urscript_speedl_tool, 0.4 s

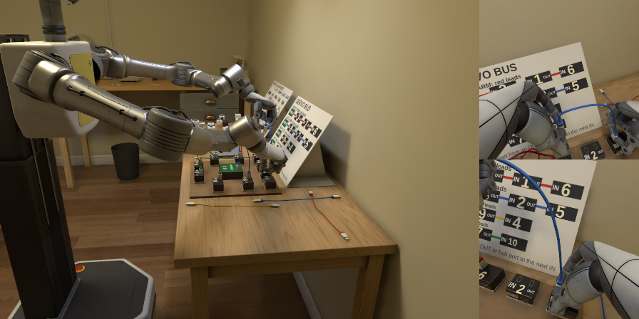R 116 460 1122, -5 91 41, 100 2 8, 0, tips 18 41 122, 19 63 123, 7 49 68, -11 46 60. L 104 335 1247, 5 93 -38, -98 -2 -18, 0, tips 18 -38 122, 19 -61 124, 7 -48 68, -11 -46 60. Base. Camera 1285, 0 35 94, 100 -1 0

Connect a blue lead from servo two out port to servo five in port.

speedl(in_tool([-0.008, 0.001, 0.008, -0.02, -0.02, 0.04]), a=5) # right
rq_move(255) # right
set_thumb([0.000, 0.000, 0.000]) # right
set_index([0.000, 0.000, 0.000]) # right
set_middle([0.000, 0.000, 0.000]) # right
set_ring([0.000, 0.000, 0.000]) # right
speedl(in_tool([0.000, 0.000, 0.000, 0.00, 0.00, 0.00]), a=5) # left
rq_move(255) # left
set_thumb([0.000, 0.000, 0.000]) # left
set_index([0.000, 0.000, 0.000]) # left
set_middle([0.000, 0.000, 0.000]) # left
set_ring([0.000, 0.000, 0.000]) # left
set_base([0.000, 0.000, 0.000])
